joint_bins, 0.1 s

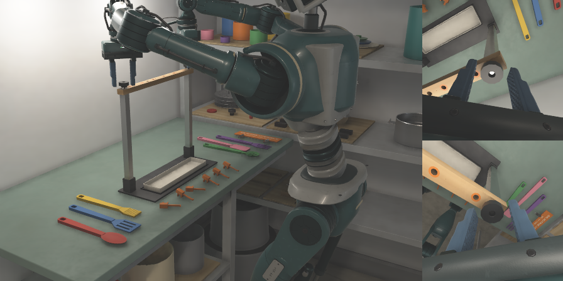R joints 106 28 -90 72 101 -103 -4, 541 -167 365, -1 -1 -100, 76 -65 0, 44. L joints 116 31 -106 77 112 -92 6, 533 178 364, 2 -1 -100, 61 79 1, 44. Torso joints 437. Base. Camera -462 1265 694, 50 -80 -33, -84 -54 0

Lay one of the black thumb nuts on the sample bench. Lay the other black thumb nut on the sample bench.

129 128 126 129 129 129 170 102 125 129 132 128 126 126 85 101 129 128 128 128
